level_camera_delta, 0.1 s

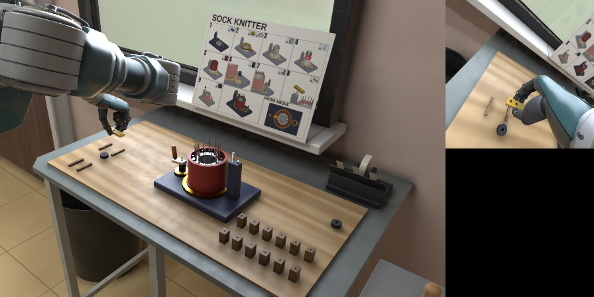R -312 549 1104, 0 100 0, 73 0 69, 13, tips 15 31 124, 24 58 126, 7 59 125, -10 42 57, -22 41 52. Base. Camera 636, 2 48 88, 100 -4 0

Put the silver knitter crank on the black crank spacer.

R521489485499520500487t502519494i498490496m499492497r499501499l500500500 B500500500
